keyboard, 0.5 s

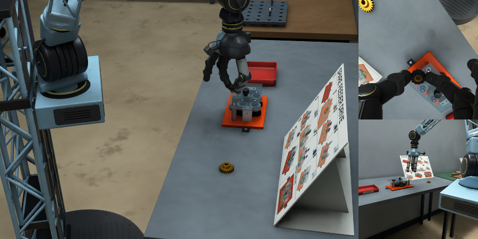R 128 781 1553, 1 100 0, -55 0 84, 22, tips 0 -24 175, 30 95 176, 0 22 177, -30 95 176. Camera 949, -2 50 86, 100 5 0

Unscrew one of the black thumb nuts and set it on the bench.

> a2 f27 s14 e49 x14
